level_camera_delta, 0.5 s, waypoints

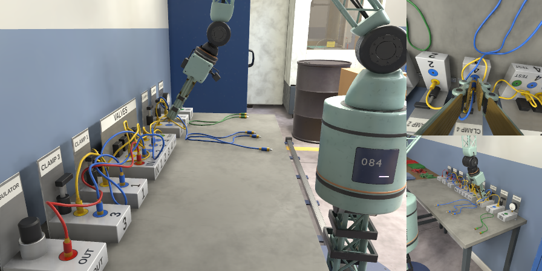R -117 309 1234, -51 86 5, -12 -1 -99, 12. Camera 1249, 0 31 95, 100 1 0

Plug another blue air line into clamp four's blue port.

R500509500500500500488
